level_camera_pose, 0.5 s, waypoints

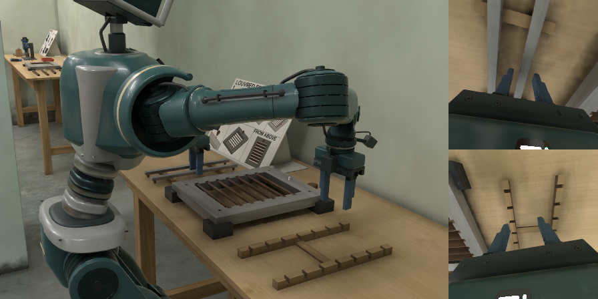R 267 432 1046, 0 100 0, 60 0 -80, 58. L -86 514 1491, 0 100 0, 48 0 -88, 40. Base. Camera 1344, 0 29 96, 100 -1 0
R567608512500600500560500420058 L479628623500600500548500412040 B500500500

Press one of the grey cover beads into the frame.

L478628623500600500548500412000
